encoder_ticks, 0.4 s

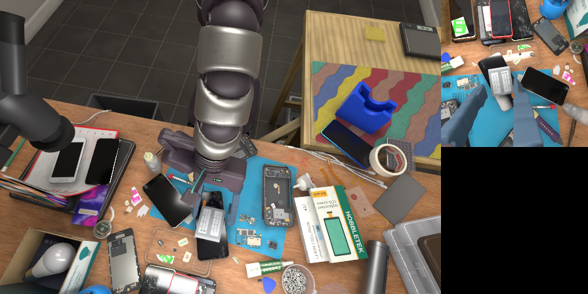R joints -5 31 -3 4 -13 17 -163, 849 77 51, 38 -10 -92, -2 -99 10, 72. Torso joints 255. Camera 938 138 617, -42 -7 -90, -21 98 2
1991,2400,2015,2093,1899,2241,197,72,255

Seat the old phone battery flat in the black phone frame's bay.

1990,2405,2014,2090,1896,2240,203,72,255
